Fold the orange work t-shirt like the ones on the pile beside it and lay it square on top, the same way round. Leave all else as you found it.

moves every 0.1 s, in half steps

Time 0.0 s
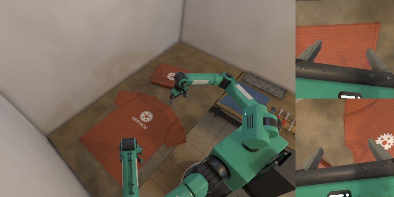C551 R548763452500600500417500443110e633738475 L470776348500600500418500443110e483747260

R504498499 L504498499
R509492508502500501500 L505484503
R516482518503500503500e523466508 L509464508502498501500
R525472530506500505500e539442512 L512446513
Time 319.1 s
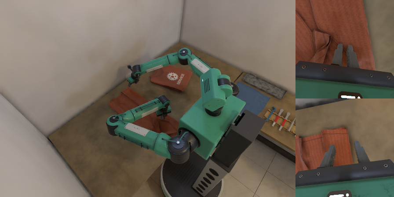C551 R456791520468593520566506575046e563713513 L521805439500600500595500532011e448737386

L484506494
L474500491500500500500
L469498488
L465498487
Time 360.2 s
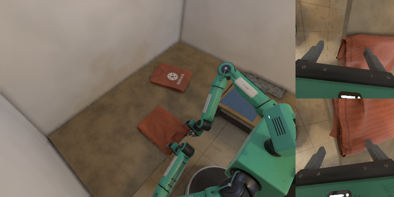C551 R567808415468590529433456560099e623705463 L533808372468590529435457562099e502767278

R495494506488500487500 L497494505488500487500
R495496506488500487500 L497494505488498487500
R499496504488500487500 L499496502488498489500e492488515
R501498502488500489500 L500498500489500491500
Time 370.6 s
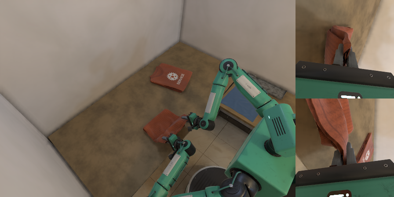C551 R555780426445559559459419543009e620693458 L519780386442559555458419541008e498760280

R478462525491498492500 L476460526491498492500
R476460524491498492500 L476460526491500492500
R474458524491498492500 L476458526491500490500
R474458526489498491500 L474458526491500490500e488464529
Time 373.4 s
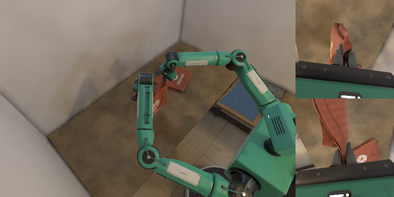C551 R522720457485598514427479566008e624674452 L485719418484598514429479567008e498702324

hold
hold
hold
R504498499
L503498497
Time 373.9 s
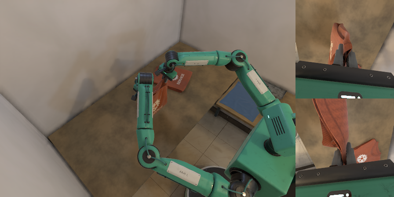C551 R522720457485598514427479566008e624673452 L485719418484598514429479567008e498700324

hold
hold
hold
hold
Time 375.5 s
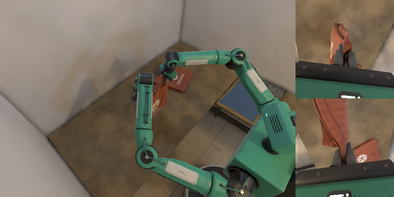C551 R522719457485598514428479566008e624673454 L485719418484598514429479567008e496701324

R506498484 L508498483498498499500 B506498499
R506498484 L506500484 B507498499
R508496483500498500500 L509498481 B508497498
R509496481 L510496478 B509497498
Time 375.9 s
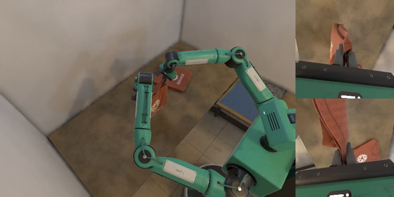C551 R522719457485598514428479566008e624672457 L485719418485598513429480567008e493702325

R510498478 L510496478 B509497499
R510498476 L510496476 B510497498
R509498474 L509498474500498500500 B511496498
R510498476 L511498474 B511496498
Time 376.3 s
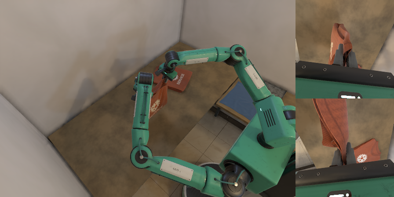C551 R522719457484598514428479566008e623671461 L485719418485598513429480567008e490703325

R512500476498498499500 L511500474 B511496498
R512498471 L512498471 B512496498
R512496469 L514496471 B513496498
R510498470 L512498469500498500500 B513496497
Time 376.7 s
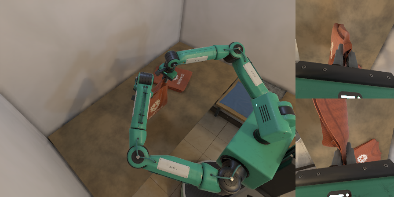C551 R522719456485598514428480566008e622670466 L485719418484598513429479567008e485704326

R510498470500498500500 L512498469 B514496497
R512496469 L513498467e495500474 B514495497
R514498469 L515498466e495500474 B514495498
R516498468 L515498466500498500500e495502474 B515495498
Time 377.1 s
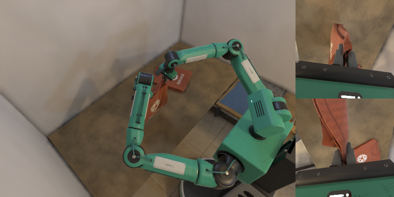C551 R522719457485598514428479566008e621668471 L485719418484598514429479567008e481704327

R515498464500498500500 L515496464 B516495497
R511500466 L513498465 B515495497
R511498468e498490492 L515498464 B515495497
R515496464e500490492 L516496462499498498500 B516495497
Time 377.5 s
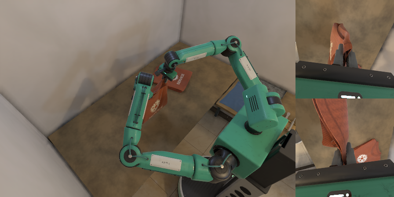C551 R522720457485598514428479566008e620666476 L485719418484598514429479567008e477705328

R514496463498498501500e498492492 L516496462 B517495497
R513500465e496496495 L514498463 B516495497
R513498465e496496495 L515498464498498501500 B516494497
R517498464500498500500 L516498462 B517494497
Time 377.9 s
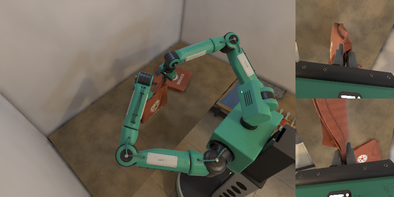C551 R522720456485598513428480566008e618664481 L485719418485598514429480567008e472705329

R517496464 L518496461 B517494497
R515498464 L516498462 B516495497
R514498463 L516498462 B516495497
R514496463500498500500 L516498462500498500500 B517495497
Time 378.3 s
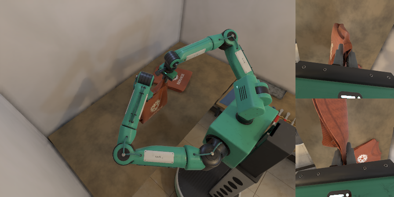C551 R522719456485598514428479566008e616662487 L486719417485598514429479567008e468706331

R515498464 L514498463 B517494497
R513498467 L515498464 B516494497
R515498466 L517498464 B516494497
R514498463500498500500 L518496461500498500500 B516495497
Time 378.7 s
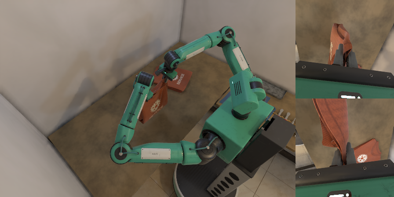C551 R522719457485598514428479566008e614660492 L486719418484598514429479567008e465707333

R512498463 L514496463 B516495497
R513498465 L513498465 B516495497
R514498469 L515498466 B515495497
R514498469498498501500 L518498468 B515495497
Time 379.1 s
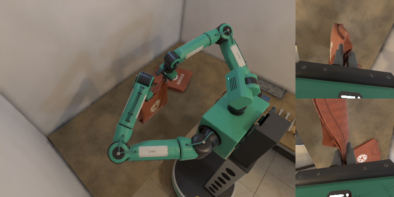C551 R522720457485598514428479566008e610658497 L485719418484598514429479567008e462708334

R515496466e495490489 L515496466500498500500 B515495497
R514496469 L513498467 B514495497
R512500469 L513498467 B514495497
R512500469 L514498469498498499500 B514496498
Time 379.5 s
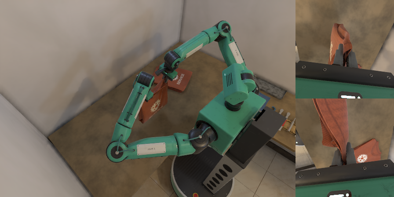C551 R522719457484598514428479566008e608656500 L486719418484598514429479567008e460708336

R511498474500498500500 L512498471 B513496498
R511498474 L512498471 B512496498
R513496473 L513496473 B512496498
R513496473 L513496473 B512496498
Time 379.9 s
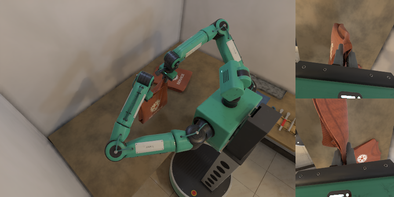C551 R522719457484598514428479566008e606655504 L485719418485598513429480567008e458708337

R510498476 L512498476500498500500 B511496498
R508500479 L510498478 B510496498
R510498478499498498500 L510498478e506496477 B510497498
R511498480 L510496478 B509497498
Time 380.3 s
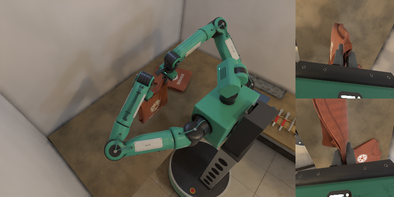C551 R522719457485598514427479566008e603654506 L486719418485598513429480567008e457708338

R509498481 L510496478 B508497498
R509498481 L511498482 B508497499
R508496485 L510498485 B508498499
R507498488 L506498486 B507498499
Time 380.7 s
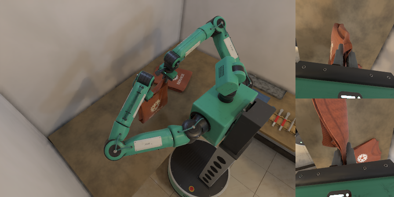C551 R522719457485598514428480566008e602653508 L486719418485598513429480567008e456708338

R507498488 L506498486500498500500 B505498499
R507498488 L509496487 B505498499
R507498490 L509496489 B504499499
R507498494 L505498494 B504499499
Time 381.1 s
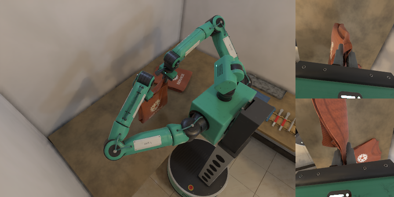C551 R522719457485598514428480566008e600652509 L486719418485598514429480567008e456708338

R505498494500498500500 L503498495
R505498494e501496496 L505498494 B502499500
hold
hold
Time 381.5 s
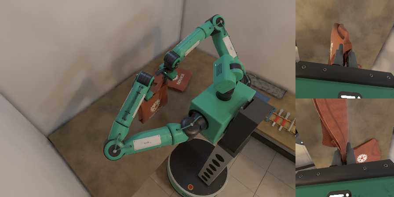C551 R522719457485598514427480565008e601651509 L486719418485598514429480567008e455709339

hold
hold
hold
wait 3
R510498507 L510498505
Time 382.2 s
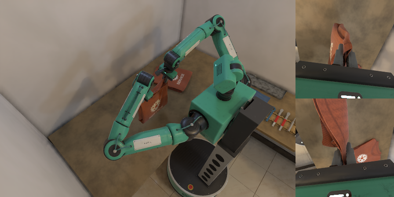C551 R522719457485598514427480566008e601652509 L486719418485598513429480567008e455709339

R517496516501498502500 L517498514501498502500e497486511
R522496525 L523498520e498476515
R525496528501498502500 L528498525502498501500e498476521
R526498532502498501500 L531498528502498501500e498472528
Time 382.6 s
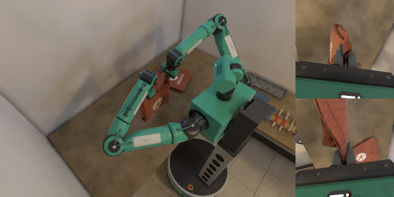C551 R526719462484598514427478565008e606652513 L489719422484598514428478566008e455704343

R527498534502496501500 L532498530502498501500e500464529
R532498539 L535498534501496502500e498462536
R535498542501496502500 L538498537501496502500e498466549
R537500548502496501500 L541498542502496501500e498472557
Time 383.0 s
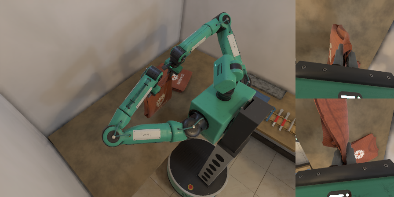C551 R532719470482597515425476562008e614653519 L496719429482597515427477564008e455696351

R537500550502496501500 L544498543502496501500e500472563
R538498551502496501500 L548500544502496501500e507458560
R540498553502496501500 L549498546503496503500e512450561
R543498556501496502500 L551498547503496503500e512458569
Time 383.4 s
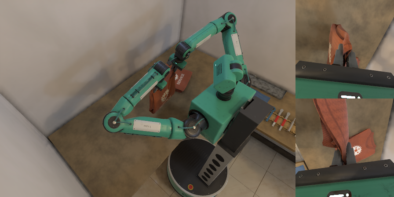C551 R539719481480597516424475559008e626657526 L505720440480597516425474561008e456687364

R544498558501494502500 L552498549502496501500
R545500560502494501500 L553500551501494502500
R545500562502496501500 L553500553501494502500
R545500562500496500500e569532523 L556500555502496499500
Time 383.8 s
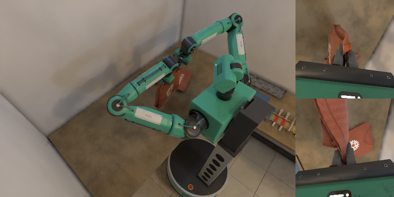C551 R548720495478596516422473556008e640663533 L516720451477596515423473558008e459680383

R545500562500494500500e568534520 L556502555502496499500
R545500562500494500500e568536518 L554502555500494500500
R546500564500494500500e565538516 L554502555500494500500
R546502564499494498500e562538513 L556504555499496498500
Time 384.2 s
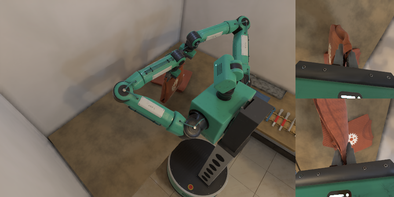C551 R557720509477596515420473553008e656670537 L528721464477596514421473555008e466675400

R547504561e559538510 L556504555499496498500
R545504562499496498500e556538507 L554506555499494498500
R545504560499494498500 L554506555499494498500
R544504558499494496500 L553506553499494496500e545494562
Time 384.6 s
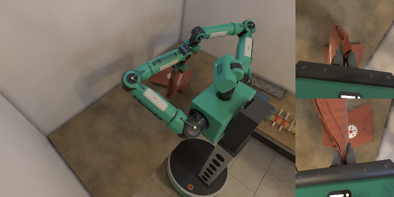C551 R567722523478597513417474550008e669679539 L539722477478597512418474552008e476673416

R542504559499494496500 L553506551501496496500
R542504557499496496500 L550506550501496496500
R539506555499496496500 L549508548499496496500
R539506553498494494500e530522497 L547508547499494496500
